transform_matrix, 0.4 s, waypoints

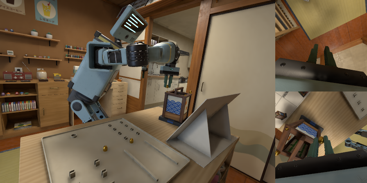R 486 -296 257, -1 0 -100, -99 -15 1, 17. L 380 434 239, 0 0 -100, -1 100 0, 20. Base. Camera 265 -1092 360, 4 98 -19, 100 -2 9
right matrix: 0.151 -0.988 -0.012 0.486 -0.989 -0.151 -0.003 -0.296 0.001 0.012 -1.000 0.257; gripper: 0.017
left matrix: -1.000 -0.008 -0.001 0.380 -0.008 1.000 0.004 0.434 0.000 0.004 -1.000 0.239; gripper: 0.020
base: 0.000 0.000 0.000

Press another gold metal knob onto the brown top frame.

right matrix: 0.137 -0.991 -0.003 0.557 -0.991 -0.137 0.003 -0.185 -0.003 0.003 -1.000 0.264; gripper: 0.000
left matrix: -1.000 -0.008 0.000 0.380 -0.008 1.000 0.003 0.434 0.000 0.003 -1.000 0.239
